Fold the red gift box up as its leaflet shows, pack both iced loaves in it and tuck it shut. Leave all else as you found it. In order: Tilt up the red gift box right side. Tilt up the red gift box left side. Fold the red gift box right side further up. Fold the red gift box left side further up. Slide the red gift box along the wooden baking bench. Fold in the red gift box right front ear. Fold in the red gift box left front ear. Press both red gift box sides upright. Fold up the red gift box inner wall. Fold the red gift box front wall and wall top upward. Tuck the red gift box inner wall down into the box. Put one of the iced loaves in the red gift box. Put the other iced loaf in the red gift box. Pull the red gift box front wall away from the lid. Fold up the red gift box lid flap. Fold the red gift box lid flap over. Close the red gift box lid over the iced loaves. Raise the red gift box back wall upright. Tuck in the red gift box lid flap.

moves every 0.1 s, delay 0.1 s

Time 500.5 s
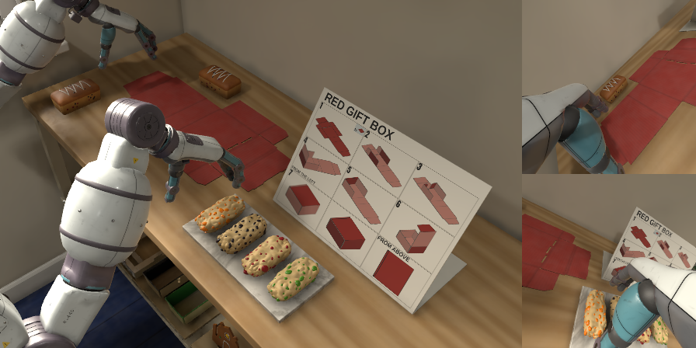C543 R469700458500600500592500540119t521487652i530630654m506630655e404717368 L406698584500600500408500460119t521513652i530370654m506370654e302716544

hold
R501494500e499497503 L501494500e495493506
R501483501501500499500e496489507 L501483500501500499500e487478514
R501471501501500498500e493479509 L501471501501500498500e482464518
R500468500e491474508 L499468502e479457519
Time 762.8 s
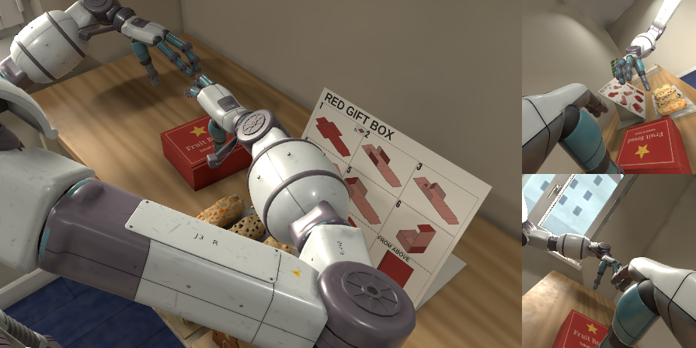C543 R470680487469579553460439569119t521481650i530635651m505635652e527635335 L445683539546585474427553542119t521514652i530371654m506370655e318691509

L500499500
hold
hold
R500499500 L500500500
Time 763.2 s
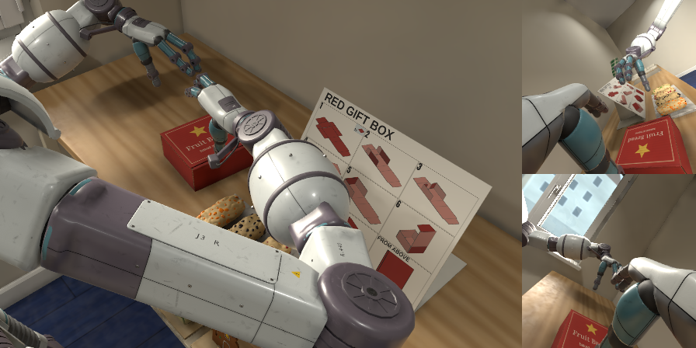C543 R470680488469579553460438568119t522481650i530635651m505635652e526636334 L445683540546585474427553543119t521514652i530371654m506370655e319691510

R500499500 L500499500
R500499500
hold
hold
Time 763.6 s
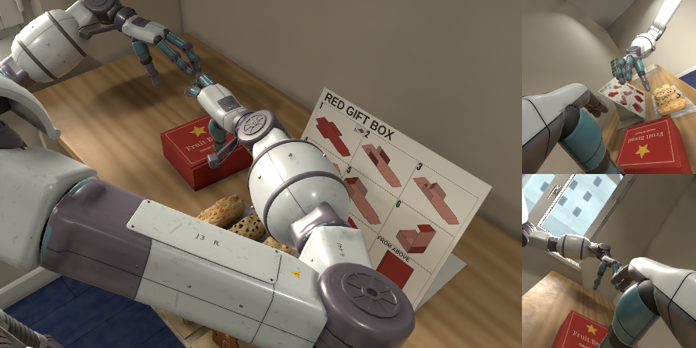C543 R470679488469579553460438568119t522481650i530635651m505635652e526636334 L445682540546585474427553543119t521514652i530371654m506370655e318691510

hold
hold
hold
hold
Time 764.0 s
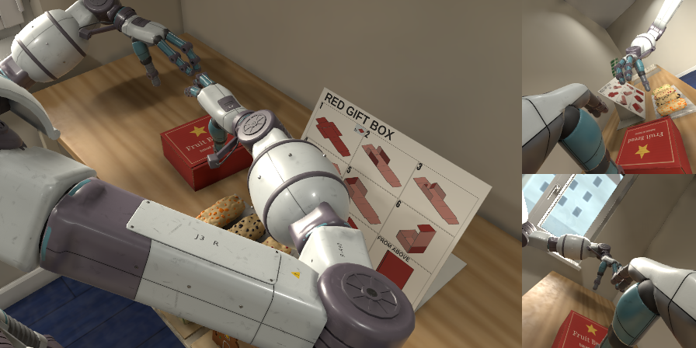C543 R470679487469579553460438568119t522481650i530635651m505635652e527636334 L445682540546585474427553543119t521514652i530371654m506370655e318691510

hold
hold
hold
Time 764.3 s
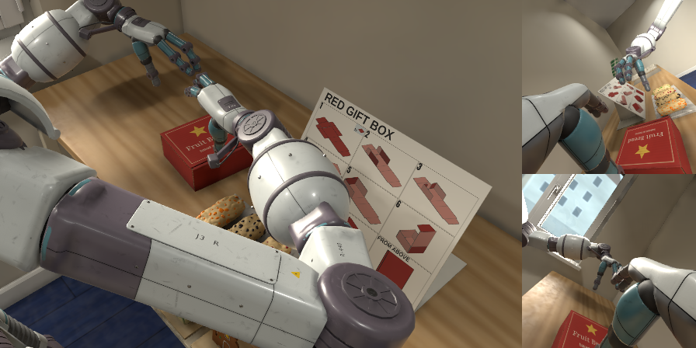C543 R470679488469579553460438568119t522481650i530635651m505635652e526636334 L445682540546585474427553543119t521514652i530371654m506370655e318691510

hold
hold
hold
hold
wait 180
done
